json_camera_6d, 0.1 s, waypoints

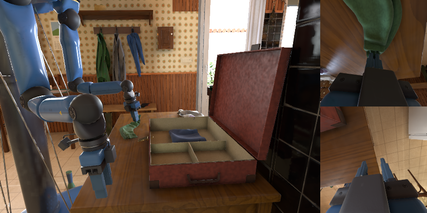R -154 220 486, 11 96 24, 0 24 -97, 40. L -155 79 1126, 17 88 44, -83 -11 55, 5. Base. Camera 388, -2 -97 -24
{"right": {"position": [-0.154, 0.220, 0.486], "rotation": [0.993, -0.111, -0.025, 0.003, 0.244, -0.970], "gripper": 0.040}, "left": {"position": [-0.155, 0.079, 1.126], "rotation": [-0.534, 0.461, -0.709, -0.828, -0.114, 0.549], "gripper": 0.005}, "base": [0.000, 0.000, 0.000]}

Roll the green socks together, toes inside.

{"right": {"position": [-0.154, 0.220, 0.487], "rotation": [0.993, -0.111, -0.025, 0.003, 0.244, -0.970], "gripper": 0.040}, "left": {"position": [-0.161, 0.081, 1.119], "rotation": [-0.477, 0.658, -0.583, -0.828, -0.113, 0.550], "gripper": 0.003}, "base": [0.000, -0.001, 0.000]}
